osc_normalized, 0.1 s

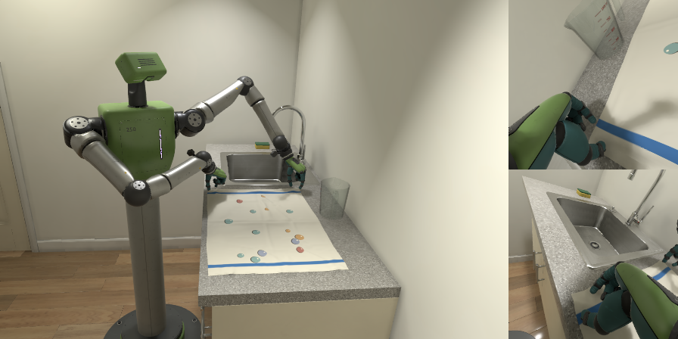R 108 304 32, -26 -3 -96, -31 95 6, 18, tips 15 24 124, 15 70 126, 7 43 75, -10 40 66, -21 39 59. L 270 673 32, 0 1 -100, -88 -48 -1, 20, tips 14 -23 125, 15 -72 126, 6 -43 74, -10 -40 66, -22 -39 60. Camera 1493 -336 701, -79 50 -36, 52 86 4

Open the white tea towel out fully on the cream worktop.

[0.001, 0.001, -0.027, 0.000, 0.000, 0.000, 0.62, 0.000, 0.000, 0.000, 0.000, 0.000, 0.000, 0.000, 0.000, 0.000, 0.000, 0.000, 0.000, 0.000, 0.000, 0.000, -0.007, -0.010, -0.029, 0.000, 0.000, 0.000, 0.59, 0.000, 0.000, 0.000, 0.000, 0.000, 0.000, 0.000, 0.000, 0.000, 0.000, 0.000, 0.000, 0.000, 0.000, 0.000]
